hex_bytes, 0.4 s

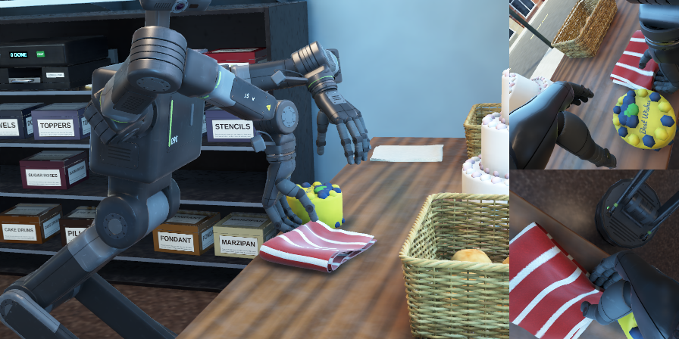R 71 477 1512, 62 73 -28, -67 68 30, 36, tips 15 21 124, 21 72 125, 4 72 125, -12 73 121, -27 73 109. L 156 372 1664, 0 100 0, -51 0 86, 96, tips 16 12 123, 21 -106 124, 4 -106 125, -13 -107 122, -28 -103 103. Camera 1315, -1 23 97, 100 6 0

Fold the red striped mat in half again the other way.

7FD83B8147847FD802C2F80283B8018007BF8008007AD8008007AC8007FE7AD800800800800800800800000800800800800800800800800800800800800800800800
